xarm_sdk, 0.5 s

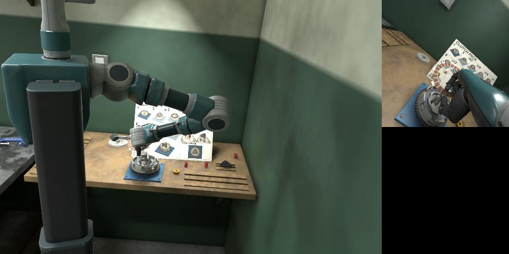R 329 -293 125, 33 -10 -94, 91 -24 35, 6, tips 17 31 107, 18 60 108, 6 45 63, -10 43 56, -22 42 51. Base. Camera -865 -73 757, 86 -33 -38, -32 -94 9
arm.set_servo_cartesian([329.4, -293.4, 124.8, 159.7, 0.7, 75.0])
arm.set_gripper_position(57)
arm.move_thumb(17.1, 31.2, 107.4)
arm.move_index(18.0, 60.1, 108.2)
arm.move_middle(6.5, 45.2, 62.9)
arm.move_ring(-9.9, 43.4, 56.0)
arm.move_little(-22.4, 42.4, 50.7)
base.move(0.0, 0.0, 0.0)

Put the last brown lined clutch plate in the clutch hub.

arm.set_servo_cartesian([329.9, -292.6, 125.1, 159.6, 0.7, 75.0])
arm.set_gripper_position(0)
arm.move_thumb(18.9, 42.2, 101.4)
arm.move_index(19.6, 51.1, 103.9)
arm.move_middle(6.5, 44.8, 63.7)
arm.move_ring(-10.0, 43.5, 56.0)
arm.move_little(-22.1, 42.4, 50.5)
base.move(-0.3, -0.4, -3.7)
